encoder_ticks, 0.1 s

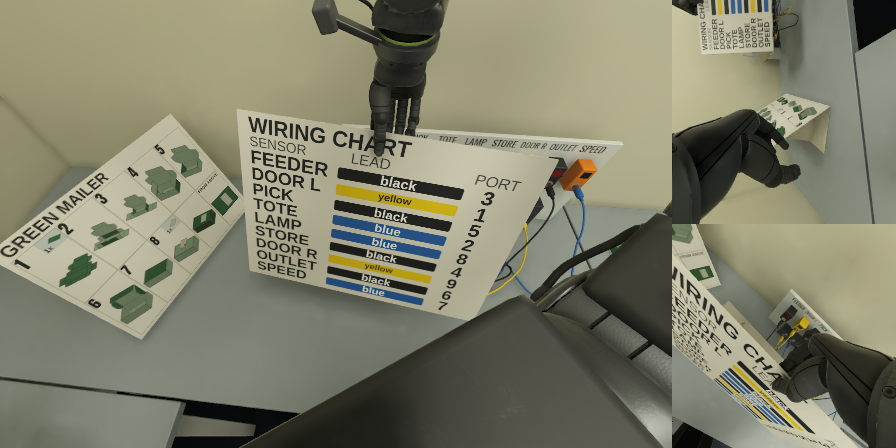R joints -14 138 25 124 124 -68 80, 378 -221 1267, -41 26 -87, 72 -49 -49, 0, tips 13 33 104, 18 43 105, 3 43 104, -10 42 102, -23 42 91. L joints 10 124 -65 127 62 26 -36, 345 432 1093, 62 24 -74, -36 93 0, 14, tips 13 -21 104, 13 -58 105, 6 -37 62, -9 -33 56, -18 -33 50. Torso joints 873. Base. Head -26 54. Camera 117 -31 1533, 52 -25 -81, -43 -90 0
1887,3623,2332,3460,3459,1278,2955,0,13,33,104,18,43,105,3,43,104,-10,42,102,-23,42,91,2158,3464,1309,3489,2753,2348,1637,14,13,-21,104,13,-58,105,6,-37,62,-9,-33,56,-18,-33,50,873,0,0,2048,1755,2668

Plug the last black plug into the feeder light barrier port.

1741,3611,2399,3462,3363,1324,3039,0,16,64,86,15,21,92,4,38,101,-9,39,101,-23,42,91,2159,3466,1307,3492,2753,2350,1636,14,12,-21,104,13,-58,105,6,-37,62,-9,-33,56,-18,-32,49,872,0,0,2048,1756,2668
